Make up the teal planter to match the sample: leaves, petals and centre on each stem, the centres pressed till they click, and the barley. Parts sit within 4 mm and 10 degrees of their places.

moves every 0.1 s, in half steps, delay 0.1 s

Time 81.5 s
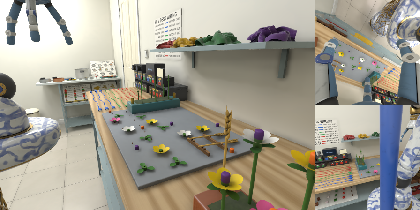C516 R422488379501600501456500590142t500418647i571541647m429541647e344444390

hold
B502497500
B507490499
B513480498
B519470497
B525462496
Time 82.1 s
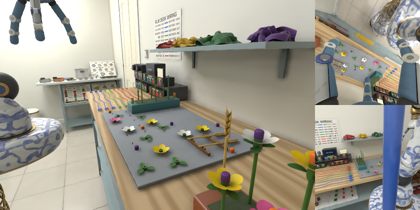C516 R430487373501600500457500590142t500418647i571541647m429541647e352444385

B530455495
B532450495
B534447494
B534448494
B533449495
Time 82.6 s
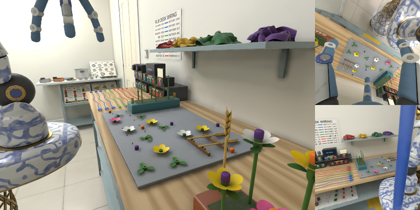C516 R458488354501600501459500591142t500418647i571541647m429541647e379444368

B532451495
B528458496
B523465496
B517475497
B510484499
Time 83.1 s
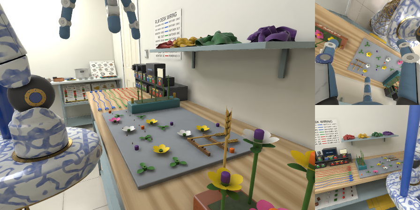C516 R479488339501600501460500592142t500418647i571541647m429541647e401444355

hold
hold
hold
hold
hold
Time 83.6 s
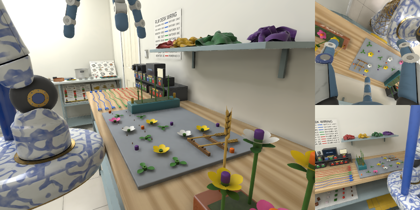C516 R480488339501600501460500592142t500418647i571541647m429541647e402444353

hold
hold
hold
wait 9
R500494518500504500500t500503500i497499500m503499500
R501492540500506500500t500509500i492496500m508496500
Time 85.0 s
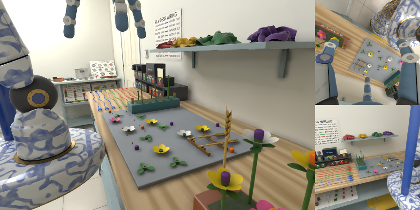C516 R480487339501600501461500592142t500418647i571541647m429541647e402444354

R501508566500512500500t500512500i490494500m510494500
R501526584502518500500t500510500i491494500m509494500
R499534592502520502500t500508500i491495500m509495500
R499540594502524502500t500506500i491495500m509495500
R501544596504526500500t500505500i491495500m509495500
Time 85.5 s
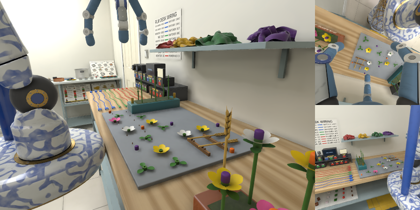C516 R480494363500600500477500597113t500434647i555532647m445532647e400444356

R501546594504528500500t500506500i491495500m509495500
R499548592504532502500t500507500i491495500m509495500
R499550592504534502500t500508500i491494500m509494500
R501550592504534500500t500508499i490494499m510494499
R501550592504534500500t500508499i490494495m510494495
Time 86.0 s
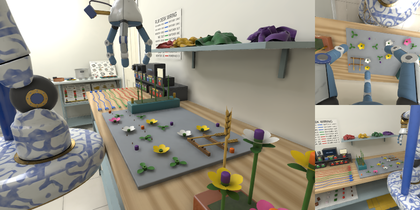C516 R480506386499600502504498600089t500444647i544525647m456525647e404442361

R499550590502536502500t500508500i490494491m510494491
R501552590502538502500t500508500i489494487m511494487
R501552588504536502500t500511495i490494490m510494490
R501552588504536502500t500512491i490495494m510495494
R501554588504536502500t500511488i491495498m509495498
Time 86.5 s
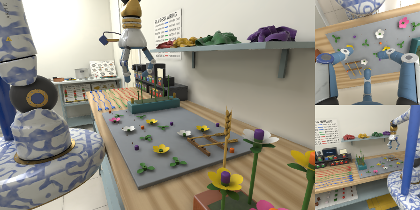C516 R480520410498600503537498593053t500458644i527515634m473515634e413441370

R501556588504536500500t500512491i495497500m505497500
R499558586504536500500t500509495i496497500m504497500
R499558586502534502500t500507498i497498500m503498500
R501560586502534502500t500505499
R501562586504532502500t500505500
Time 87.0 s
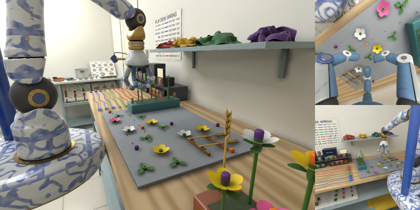C516 R480535434497600505566498575031t500473633i519511633m481511633e426442384

R501564584504530502500t500504500
R501566580502528500500t500503499i498499499m502499499
R501570576502524500500t500505498i494497497m506497497
R501572570504522500500t500501499i499499499m501499499
R499570558504518500500t500501501i501501501m499501501
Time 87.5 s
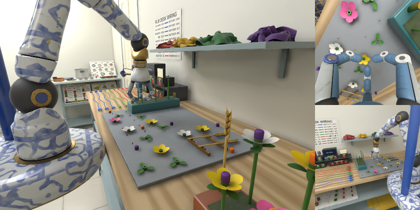C516 R480554456496600506583500555021t500480632i515509631m485509631e438449402

R499566542502514500500
R500552524502508500500t500500501
R500540510502504500500
R500528502i501500500m499500500
R500518502
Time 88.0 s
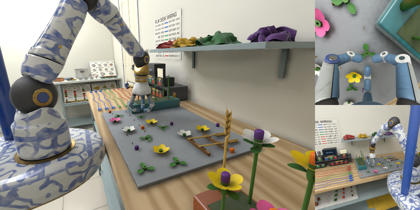C516 R479569465496600507588500547024t500480633i517510633m483510633e443455411

R500508500
R500502500
R500500500
hold
hold
R498508500t500502500i498499500m502499500
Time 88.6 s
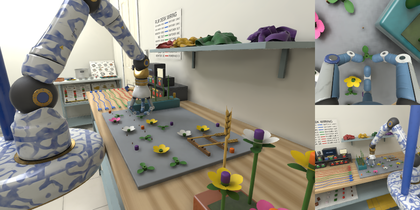C516 R479570465496600508588500547025t500480633i518510633m482510633e444456411

R494516502t500503498i496498498m504498498
R494520502502498498500t500502500i498499500m502499500
R496520502t500504498i495497497m505498497
R498516500500500500500t500500501i500500501m500500501
R498512500
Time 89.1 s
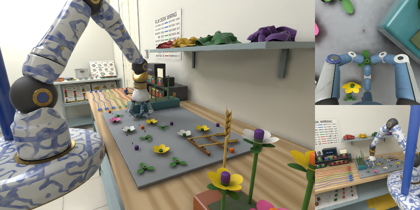C516 R478575465497600508588499548016t500484631i514508631m486508631e445457413

hold
R500502500
Rm498501501
R500502500
hold
Rm498501502
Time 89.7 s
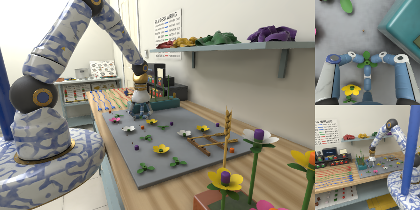C516 R478576465497600508588499548019t500482632i515509633m486509631e445457414

Rm497501502
Rt500504500i496498500m502498501
Rm503498501
Rt500504500i496498500
Rt500504500i496497500m503498501
